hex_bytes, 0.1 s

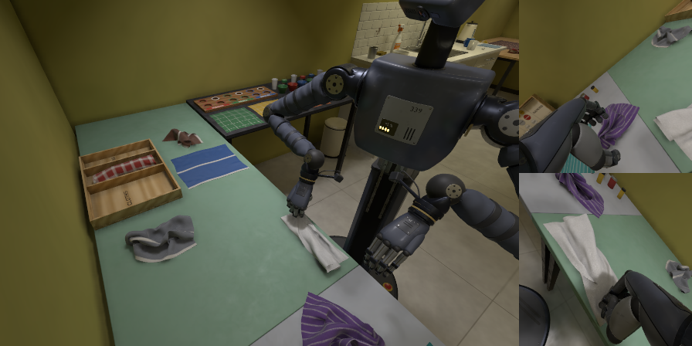R 174 717 671, 7 99 12, -53 14 -84, 0, tips 21 44 80, 17 48 125, 6 44 75, -10 40 66, -22 38 60. L 311 554 377, -12 99 -7, 84 14 53, 60, tips 15 -9 124, 21 -84 125, 4 -84 125, -13 -85 122, -28 -87 109. Base. Camera 732, 1 61 79, 100 -2 0

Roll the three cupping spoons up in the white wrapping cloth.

8017FD7CB800800800FFF80080080080080080080080080080080080080080080080080080080080080060D800800800800800800800800800800800800800800800800800800
